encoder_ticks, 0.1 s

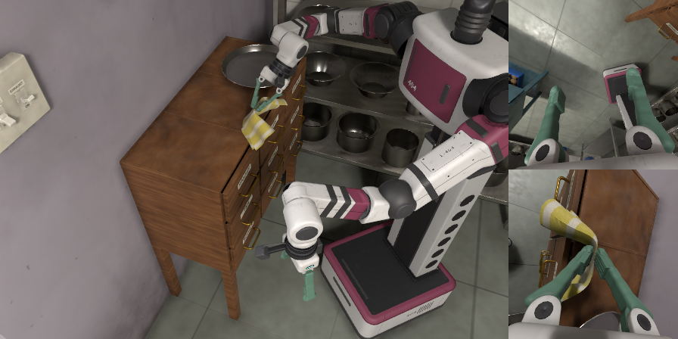R joints 1 66 116 -123 64 -24, 433 -333 982, 62 8 -78, 62 -66 42, 2. L joints 52 6 62 11 -112 13, 562 212 935, 0 0 -100, 0 -100 0, 100. Torso joints 797. Camera 813 621 1818, -24 -63 -74, -92 38 -3
2064,2803,3368,654,2779,1776,2,2643,2119,2755,2175,774,2196,100,797

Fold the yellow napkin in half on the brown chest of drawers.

2073,2802,3325,672,2754,1805,0,2643,2119,2755,2175,774,2196,100,797
